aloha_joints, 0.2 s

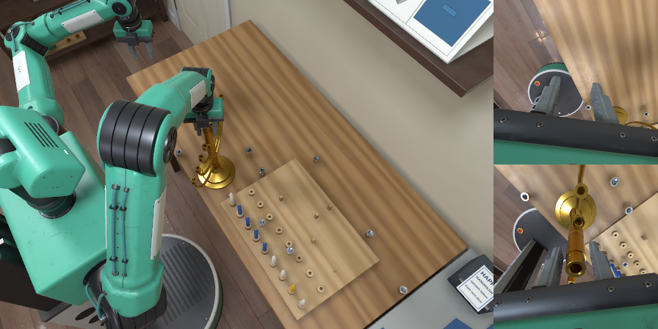R joints 155 -13 -139 101 -9 52 171, 456 77 268, -1 -1 -100, 84 -55 0, 37. L joints 91 80 -68 115 101 -111 90, 445 451 284, 0 0 -100, 80 -60 0, 44. Torso joints 630. Base. Camera 226 -487 1146, 26 40 -88, 81 -59 -3
[1.588, 1.401, -1.181, 2.015, 1.758, -1.934, 1.576, 0.40, 2.697, -0.228, -2.425, 1.771, -0.165, 0.902, 2.991, 0.34, 0.630, 0.000, 0.000, 0.000]

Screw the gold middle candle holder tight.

[1.588, 1.399, -1.181, 2.015, 1.758, -1.934, 1.577, 0.40, 2.670, -0.197, -2.395, 1.775, -0.233, 0.909, 2.863, 0.34, 0.630, 0.000, 0.000, 0.000]
